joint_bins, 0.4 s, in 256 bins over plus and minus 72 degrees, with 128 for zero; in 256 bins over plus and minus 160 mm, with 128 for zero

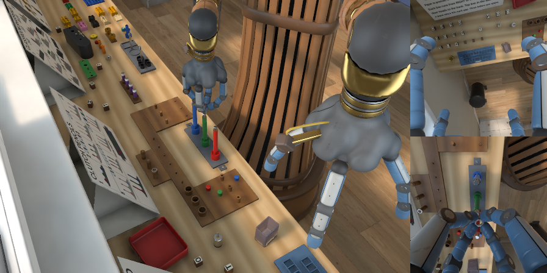R joints -28 -5 5 106 0 -100 -78, 466 -82 189, 0 0 -100, -19 98 0, 13, tips 0 -16 178, 17 0 179, 1 17 178, -15 0 178. L joints 7 51 3 61 -2 -113 80, 849 359 480, 0 0 -100, 0 -100 0, 195, tips 0 110 179, 110 0 179, 0 -110 179, -110 0 179. Torso joints 632. Camera 1302 361 1020, -61 -33 -72, -45 89 -2

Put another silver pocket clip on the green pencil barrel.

128 128 128 126 128 130 128 0 128 128 128 128 128 128 128 128 128 128 128 128 128 128 128 128 128 128 128 255 128 128 128 128 128 128 128 128 128 128 128 128 128
